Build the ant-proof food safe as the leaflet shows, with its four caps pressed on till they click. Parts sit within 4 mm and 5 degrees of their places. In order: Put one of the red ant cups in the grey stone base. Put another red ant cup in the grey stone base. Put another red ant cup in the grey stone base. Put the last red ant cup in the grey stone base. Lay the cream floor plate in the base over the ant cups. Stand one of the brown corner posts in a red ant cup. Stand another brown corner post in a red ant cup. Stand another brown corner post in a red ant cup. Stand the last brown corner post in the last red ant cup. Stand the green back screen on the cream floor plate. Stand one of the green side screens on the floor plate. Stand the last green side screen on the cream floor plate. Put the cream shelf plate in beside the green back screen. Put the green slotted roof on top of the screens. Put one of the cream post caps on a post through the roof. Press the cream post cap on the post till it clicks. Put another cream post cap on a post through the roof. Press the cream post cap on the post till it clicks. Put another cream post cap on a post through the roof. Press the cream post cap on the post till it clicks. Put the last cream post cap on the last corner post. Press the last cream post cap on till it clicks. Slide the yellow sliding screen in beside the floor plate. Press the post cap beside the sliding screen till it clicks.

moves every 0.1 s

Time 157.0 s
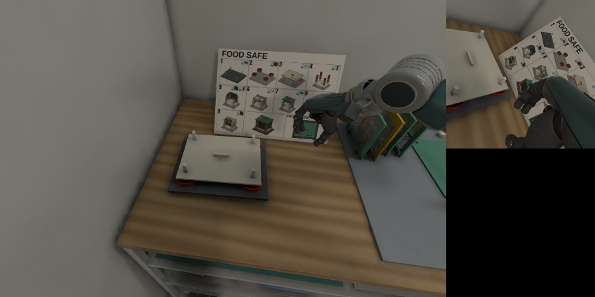C548 R553592344498600504444496583039t515520624i524574626m507574625r490540566l478539559e618562260 E493547

R548492487499482499500t500498500i500502500m500502500
R548491486500482499500
R547489485500481499500t500498500i500502500m500502500
R547489485500481499500i500501500
R548490485499481499500t500497500i500502500e501498491
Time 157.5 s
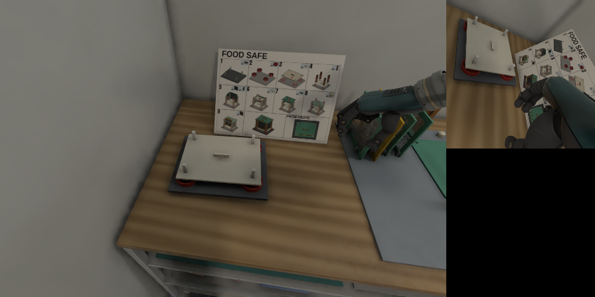C548 R578588337498600503421497561044t515518624i524577626m507577625r490540566l478539559e620553246 E493547

R548492486499482499500i500501500
R548492486499482499500i500502500m500502500
R547492485499481499500
R546492484499482499500t501498500
R542492485499483498500i500501500
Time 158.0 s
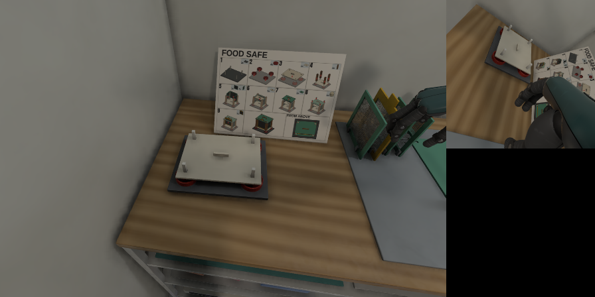C548 R602583330498600502406497533049t515515624i524579626m507579625r490540566l478539559e620554246 E493547

R536492487499485498500i500501500m500501500
R529493490499488498500t500499500
R524494492499491499500
R517497494499493499500
R510498496499495499500
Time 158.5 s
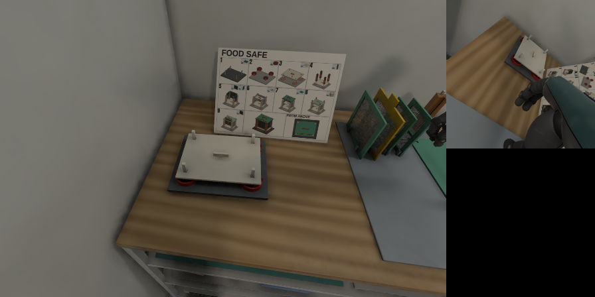C548 R617580325498600501401498514051t515513624i524580626m507580625r490540566l478539559e619557252 E493547

hold
hold
hold
B499498500
B498493500
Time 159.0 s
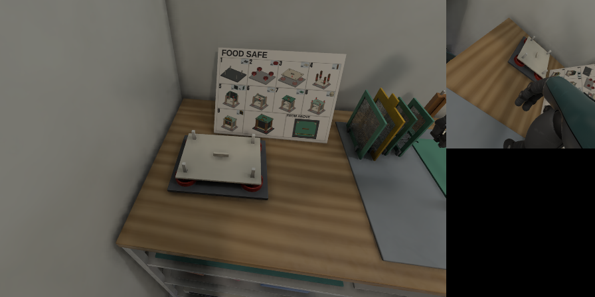C548 R619579325499600500401499512051t515513624i524580626m507580625r490540566l478539559e619557254 E493547

B496485500
B494476500
B491469501
B490463501
B488459501
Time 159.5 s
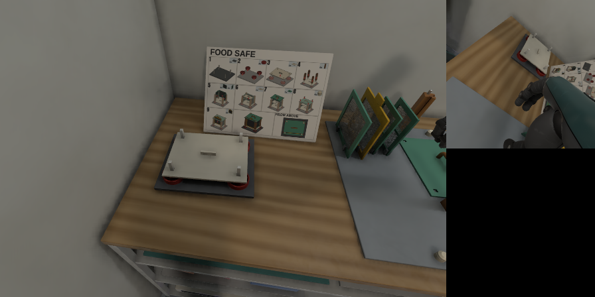C548 R619580325499600500401499512051t515513624i524580626m507580625r490540566l478539559e619558254 E493547

B488456500
B487455501
B488455501
B488457501
B489461500
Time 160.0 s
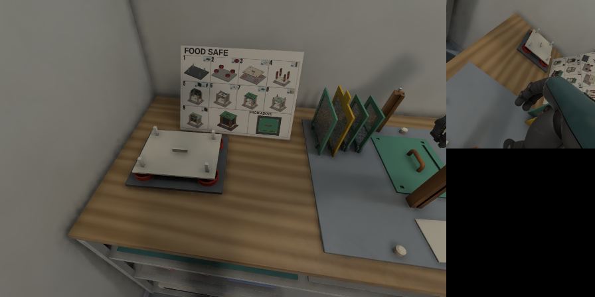C548 R619580325499600500401499512051t515513624i524580626m507580625r490540566l478539559e619557254 E493547

R498499499 B490466500
B492473501
B495480501
B497488501
hold
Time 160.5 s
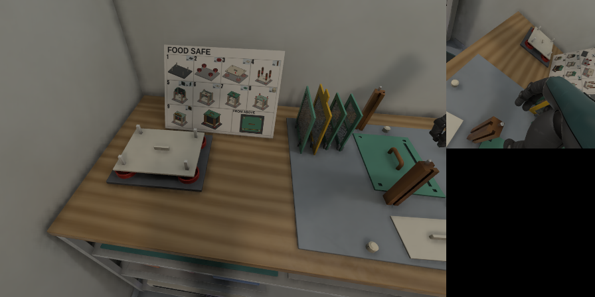C548 R618580325499600500401499512051t515513624i524580626m507580625r490540566l478539559e619558254 E493547

hold
hold
hold
hold
hold
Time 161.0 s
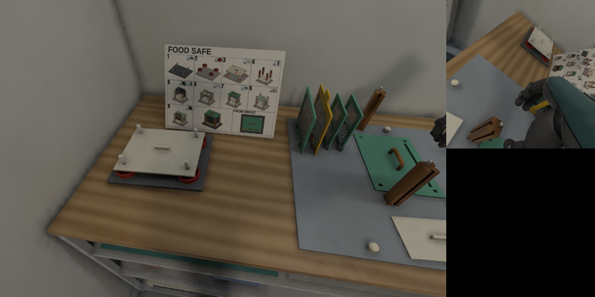C548 R619579325499600500401499512051t515513624i524580626m507580625r490540566l478539559e619558254 E493547

hold
hold
E495500
E476497
E445492
E414487
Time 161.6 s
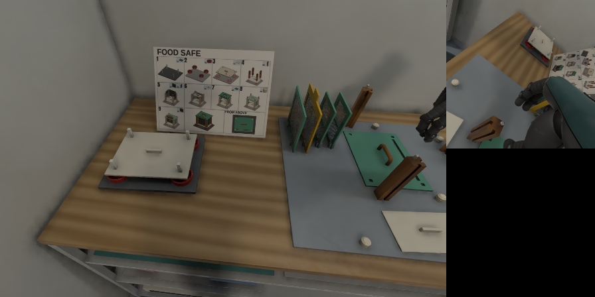C547 R611580334499600500400499505051t515513624i524580626m507580625r490540566l478539559e617558263 E488546

E395484
E398485
E422488
hold
hold
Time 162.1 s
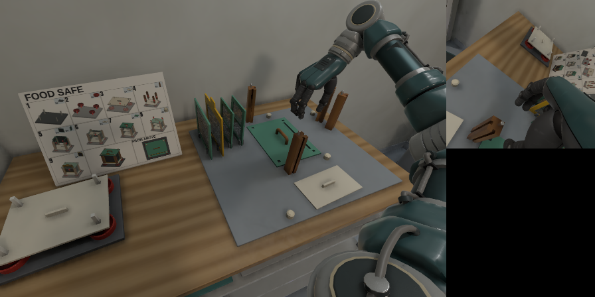C543 R553581373499600500408499460051t515513624i524580626m507580625r490540566l478539559e589559311 E462542

hold
hold
hold
hold
hold
R500507497
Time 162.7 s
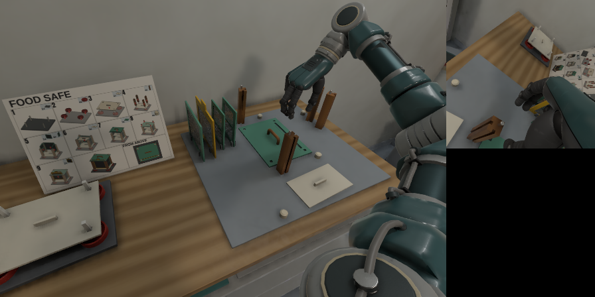C543 R550581374499600500409499458051t515513624i524580626m507580625r490540566l478539559e587559313 E461542

R499515496
R498523494
R497526493
R497524494
R498520496
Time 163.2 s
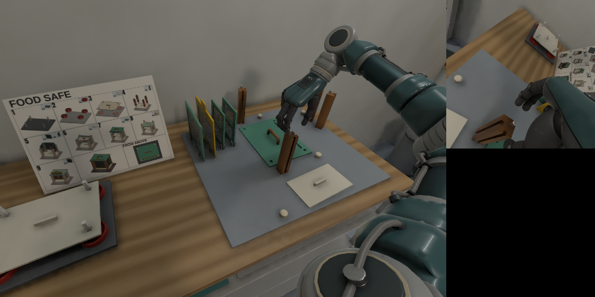C543 R549593372500600500409500458051t515513624i524580626m507580625r490540566l478539559e591557309 E461542

R499519498
R500519498
R501519499
R501518499
R500514500
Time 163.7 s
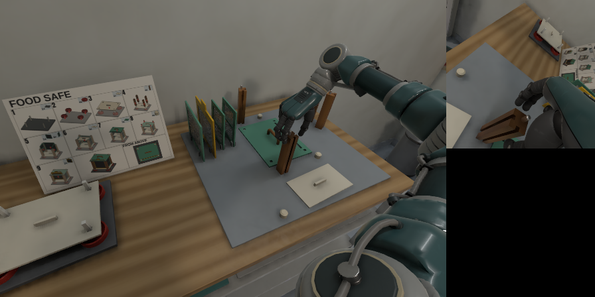C543 R549602372499600500409499458051t515513624i524580626m507580625r490540566l478539559e592556308 E461542

R499510499
R499505499
hold
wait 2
Rt500505500i500495500m499495500
hold
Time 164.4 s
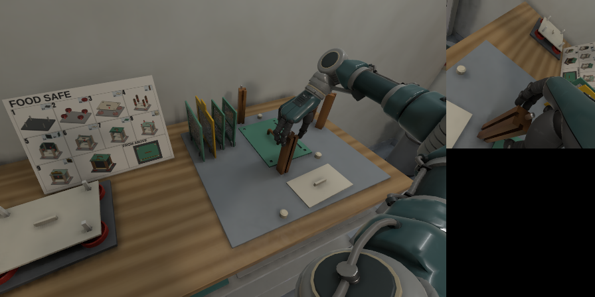C543 R549605373499600500409499458050t515514624i524579626m507579625r490540566l478539559e592556309 E461542

Rt500505500i500495500m500495500
Rt500504500i500494500m500495500
Rt500504500i500494500m500495500
Ri500494500m500495500
Rt500504500i500494500m500495500
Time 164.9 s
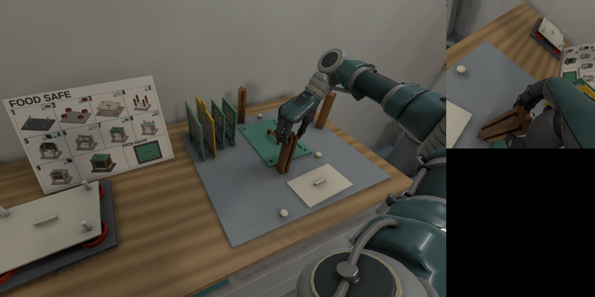C543 R549605373499600500409499458034t515521624i524569626m506570625r490540566l478539559e592556309 E461542

Rt500504500i500494500m500495500
Rt500504500i500494500m500495500
Rt500499500i500499500m500495500
Rm500495500
R500500498t500507499i499495499m500497499
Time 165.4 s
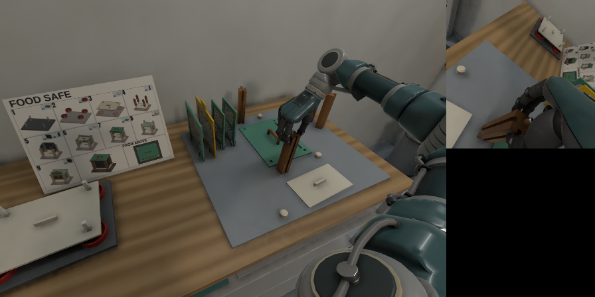C543 R549605373499600500409499458026t515523624i524564626m506564625r490540566l478539559e592556309 E461542

Rt501520495i499489497m500494497r500500497l501500498
Rt502530490i498484494m499489494
Rt503529489i498485494m499487494r500500497l501500497
R499495498t503529490i497484494m499486494r500500497
R499488498l500500498
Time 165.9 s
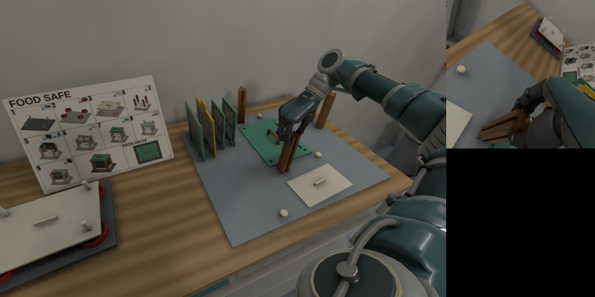C543 R549605372499600500409499458018t515528624i524561625m506561624r490540563l479539556e592556308 E461542

R499482498r500500497l500500498
R500479498m500487494r500500497l500500498
R499478497500501499500
R496478497500503499500r500501497l500501498
R491480495500506500500
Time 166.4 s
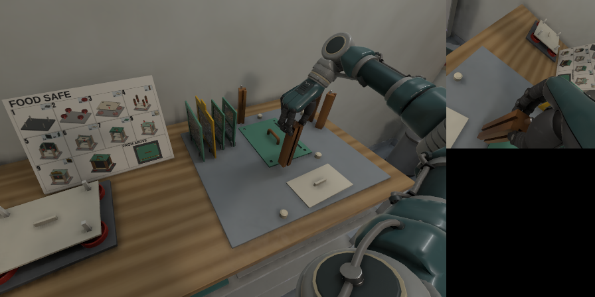C543 R548595372500600500408500460018t515528624i523561625m506561625r490540559l479540553e592556309 E461542

R484483492500510500500
R478484490500514500500r500501499l500501499
R475483489500516500500
R474482490500517500500
R473483490501518500500t504529489r500501499l500501499
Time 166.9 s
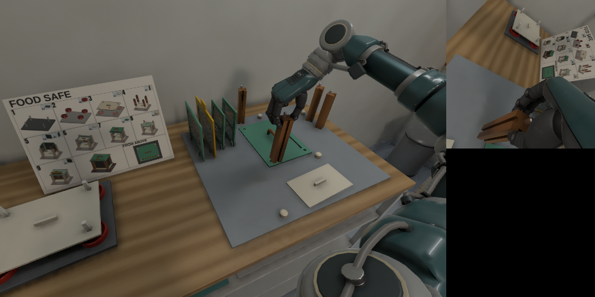C543 R538587368501600499402501482018t515528624i523561625m506561625r490541557l478541552e595552304 E461542

R472484491501518500500
R473484491500518501500
R471485491500518501500
R469489491500518500500
R467492492500518500500
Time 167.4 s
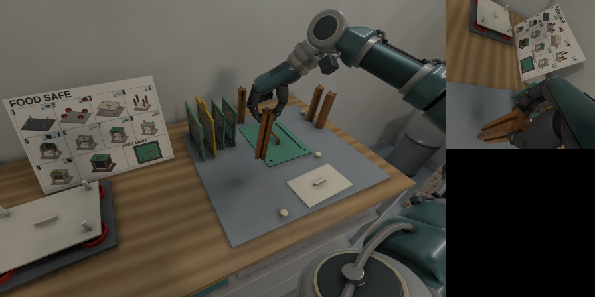C543 R525580365501600500401501511018t515528624i523561625m506561625r490542556l478542551e596550302 E461542

R465496493500518500500
R464497494501518501500
R464497495501518501500
R464497496500518500500
R464499495500518500500
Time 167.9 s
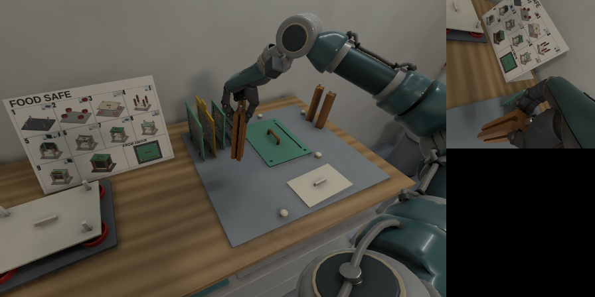C543 R506578363501600500410501544018t515528624i523561625m506561625r490542556l478542551e591556310 E461542

R463500494500518500500
R464499493500518500500e472521526
R464498493500518500500
R465498493501518500500
R466498493501517500500
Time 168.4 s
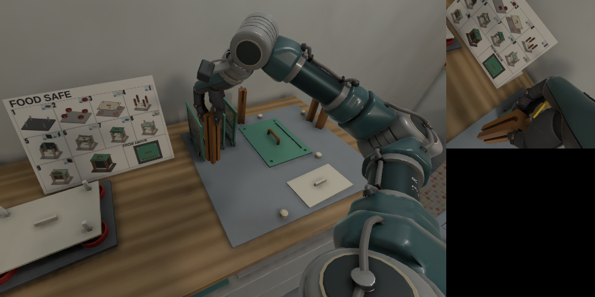C543 R488579360501600500429501570018t515528624i523561625m506561625r490542556l478542551e575568324 E461542

R466497493501517500500
R467497494500516500500
R470499494500515500500
R476499495500513500500
R481500495500510500500
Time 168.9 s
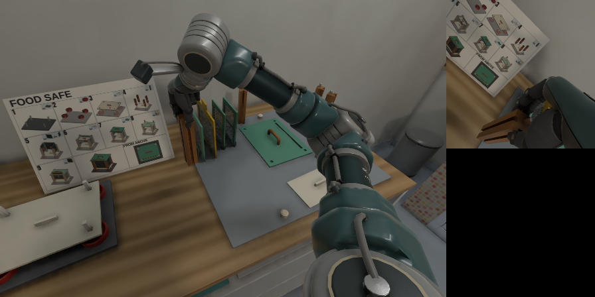C543 R473578358500600500449500586018t515528624i523561625m506561625r490542556l478542551e556572333 E461542

R486500497501507500500
R490499498501505500500
R494499498
R497499498500501500500
hold
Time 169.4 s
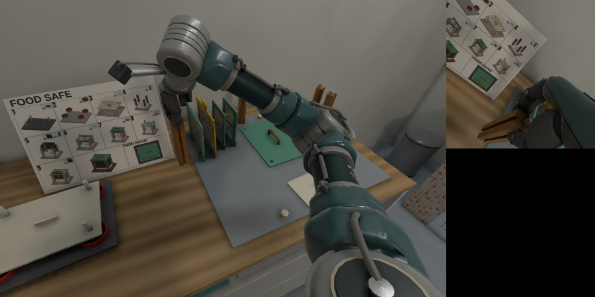C543 R468578358500600500458500591018t515528624i523561625m506561625r490542556l478542551e549573335 E461542

R500499498
hold
B501504500
B504513499
B508528498
B512542497
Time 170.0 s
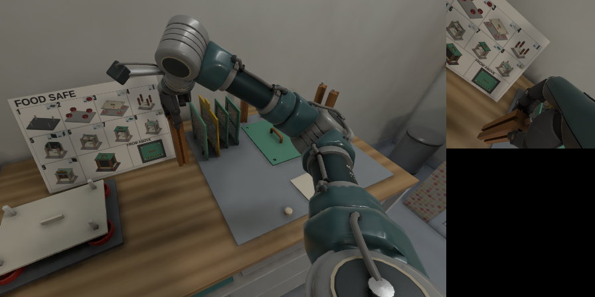C543 R467578357500600500457500591018t515528624i523561625m506561625r490542556l478542551e549573336 E461542

B515553497
B517559497
B518562496
B517560496
B515554496
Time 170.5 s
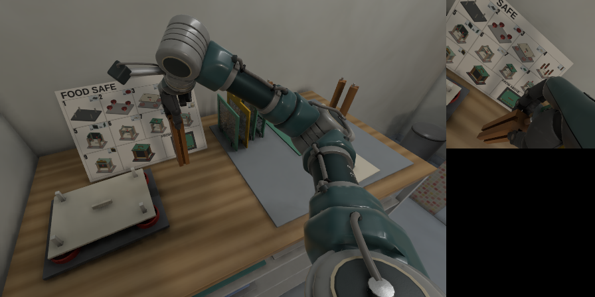C543 R468578358500600500458500591018t515528624i523561625m506561625r490542556l478542551e552573337 E461542

B512544497
B509531498
B505516499
hold
hold
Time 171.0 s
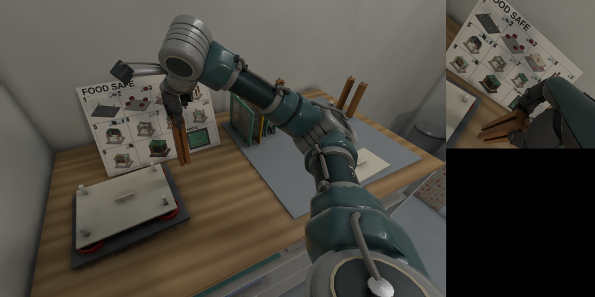C543 R469578358500600500458500591018t515528624i523561625m506561625r490542556l478542551e550573335 E461542

hold
hold
hold
hold
hold
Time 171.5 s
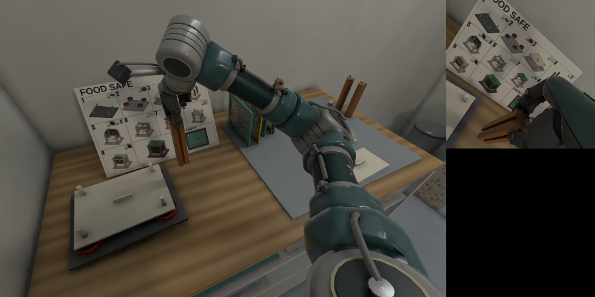C543 R468578358500600500457500591018t515528624i523561625m506561625r490542556l478542551e549573335 E461542

hold
R500499498 E503501
E521502
E551504
E584506
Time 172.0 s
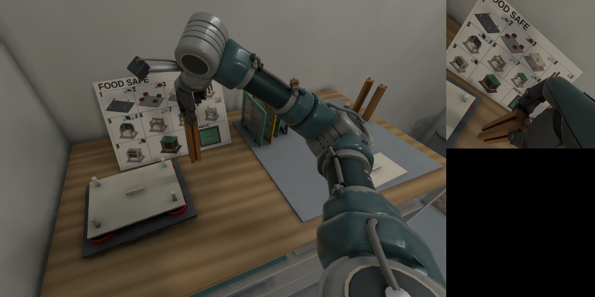C544 R482578360500600500467500595018t515528624i523561625m506561625r490542556l478542551e560572329 E467543

E604507
E605507
E584506
hold
hold
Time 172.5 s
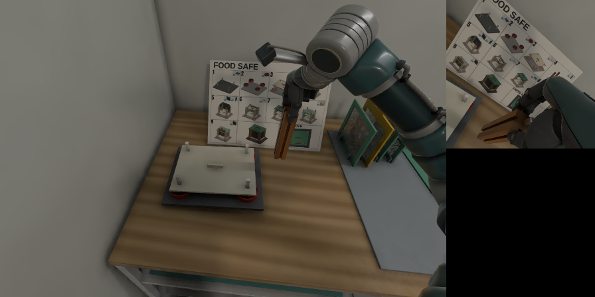C545 R539577354500600500511500599018t515528624i523561625m506561625r490542556l478542551e597572293 E492544

hold
hold
hold
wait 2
R494499504
R488499510
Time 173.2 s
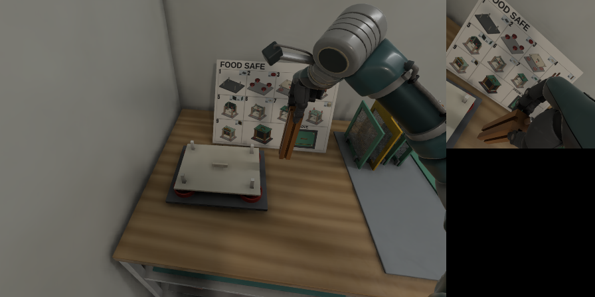C545 R540577355500600500512500599018t515528624i523561625m506561625r490542556l478542551e597572292 E493544

R480499519499499500500
R475499525
R471498528499499500500
R470498528500499500500
R473498525500498500500
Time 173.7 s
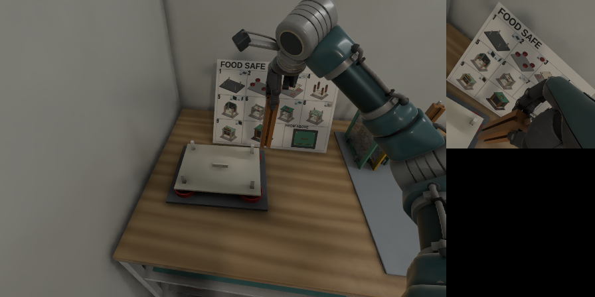C546 R529577367500600498511502599018t515528624i523561625m506561625r490542556l478542551e585571303 E493544

R477498521
R485500514
R490503508500500501500
R495505504
R497505501
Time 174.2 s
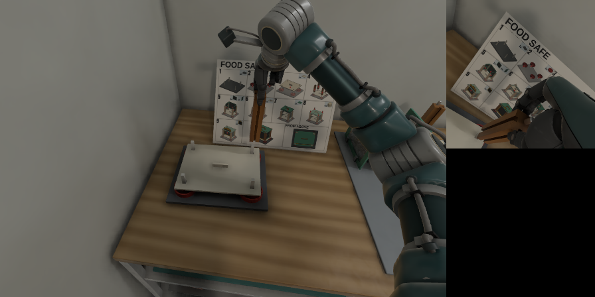C546 R522578374499600497509503600018t515528624i523561625m506561625r490542556l478542551e577571308 E493544

R498507500
R498508499
R498509499
R498507498
R499504498
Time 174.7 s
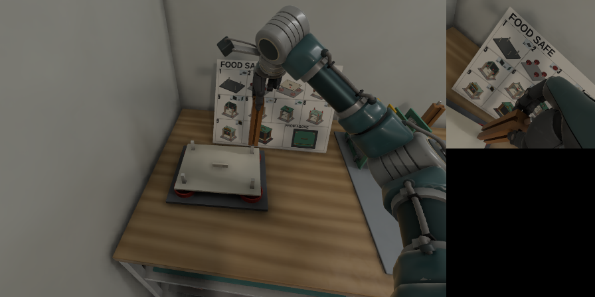C546 R521583375499600497509503600018t515528624i523561625m506561625r490542556l478542551e578573307 E493544

hold
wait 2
R499500499
R499501499
R499502499
R499502499
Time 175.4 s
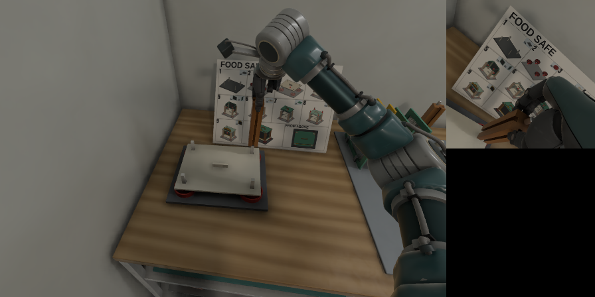C546 R521583375499600497509503600018t515528624i523561625m506561625r490542556l478542551e578574307 E493544

R499502498
R499502498500500499500
R499503498
R498504499
R498503499
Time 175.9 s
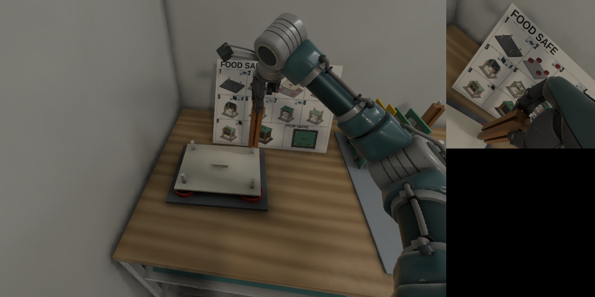C546 R521585375500600497509503600018t515528624i523561625m506561625r490542556l478542551e578575307 E493544

R499502499
hold
hold
hold
R499501498
R500502498
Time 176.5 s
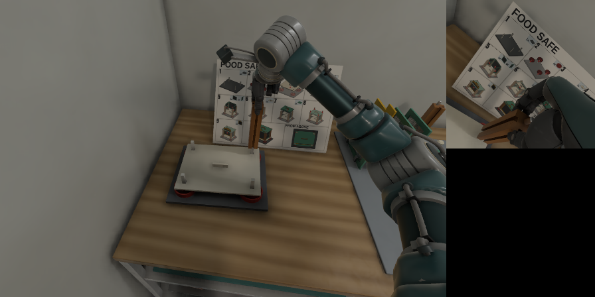C546 R521586375500600497509503600018t515528624i523561625m506561625r490542556l478542551e578575307 E493544

R500503498m499488495r499501500
R500503498
R499505499
R499507499
R498508499
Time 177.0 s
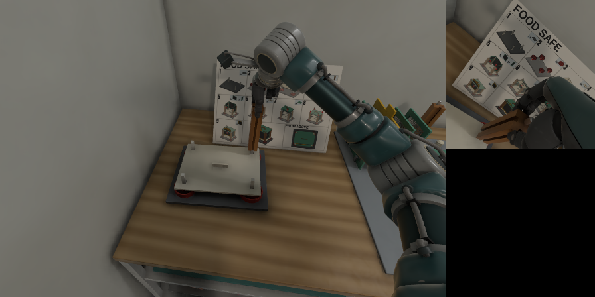C546 R522589374500600497509503600018t515528624i523561625m505561625r489543556l478542551e579577306 E493544

R499508499
R499508499
R500508498e505502497
R499507498
R499506498
